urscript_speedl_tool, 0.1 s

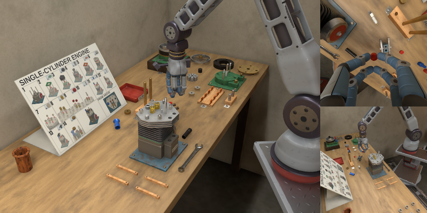R 62 623 1138, 0 100 1, -26 -1 97, 13, tips 18 -13 146, 18 16 146, -18 5 146, -18 -7 146. Base. Camera 761, 0 52 86, 100 0 0

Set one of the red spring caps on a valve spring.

speedl(in_tool([0.132, -0.198, -0.154, 0.02, -0.04, 0.00]), a=5)
rq_move(255)
set_thumb([0.000, 0.013, -0.002])
set_index([0.000, -0.020, 0.000])
set_middle([0.000, -0.021, -0.001])
set_ring([0.000, 0.012, -0.002])
set_base([0.000, 0.000, 0.00])
